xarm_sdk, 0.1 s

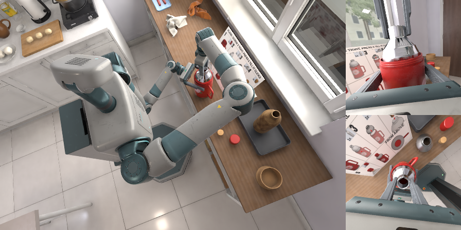R 517 183 274, 0 0 -100, -77 -64 0, 44. L 533 164 167, 64 -77 0, -77 -64 0, 118. Base. Camera 268 -337 1174, -2 35 -94, 92 -35 -15
right.set_servo_cartesian([517.2, 183.0, 274.1, 180.0, 0.1, -50.0])
right.set_gripper_position(290)
left.set_servo_cartesian([533.2, 164.1, 166.5, -97.1, -89.9, -133.3])
left.set_gripper_position(785)
base.move(0.0, 0.0, 0.0)

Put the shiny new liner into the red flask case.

right.set_servo_cartesian([517.2, 183.4, 273.0, 180.0, 0.1, -50.0])
right.set_gripper_position(222)
left.set_servo_cartesian([533.0, 164.2, 166.5, -117.0, -89.9, -113.4])
left.set_gripper_position(717)
base.move(0.0, -0.1, 0.0)
